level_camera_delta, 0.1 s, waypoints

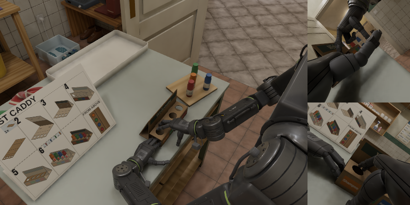R 68 796 582, -40 91 8, -75 -37 55, 81, tips 12 -11 103, 20 90 104, 5 89 105, -8 34 56, -18 32 51. L 7 857 535, 28 83 48, -43 56 -71, 33, tips 93 -46 46, 19 -91 103, 5 -93 106, -11 -94 101, -28 -77 91. Base. Camera 838, 1 72 69, 100 -1 0

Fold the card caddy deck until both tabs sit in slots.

R500501500t500500500i499499501m500500500r500500500l500500500 L500504500498500501485i498504501m498508501r500499500l500499500 B500500500
